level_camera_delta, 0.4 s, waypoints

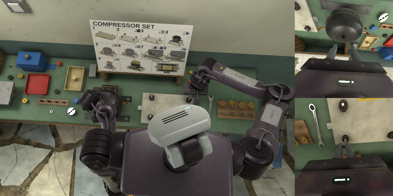R 230 1247 435, 0 100 0, -100 0 6, 11. L -210 1128 393, 3 91 41, -100 0 6, 44. Base. Camera 1339, 0 95 32, 100 0 0

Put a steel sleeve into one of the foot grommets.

R493507501500500500498 L500500500 B500500500
